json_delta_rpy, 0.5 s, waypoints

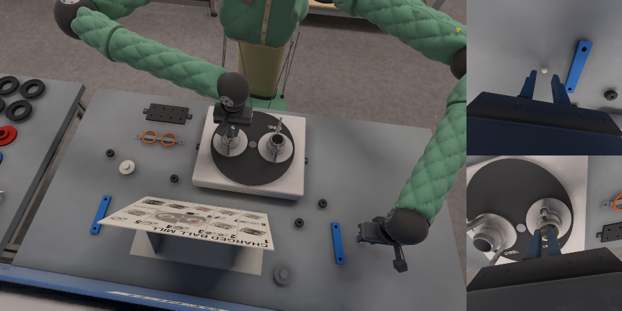R 685 68 154, 0 0 -100, 14 -99 0, 12. L 880 555 52, -1 0 -100, 14 -99 0, 30. Base. Camera 1129 196 903, -43 -12 -89, -28 96 0

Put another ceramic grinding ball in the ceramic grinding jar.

{"right": {"position": {"x": -0.6, "y": -1.4, "z": -0.5}, "grip": 0.00}, "left": {"position": {"x": 1.6, "y": 1.5, "z": -6.5}, "rotation": {"roll": 0.2, "pitch": -0.2, "yaw": 0.0}}, "base": {"forward": 0.0, "left": -0.1, "turn_left": 0.0}}
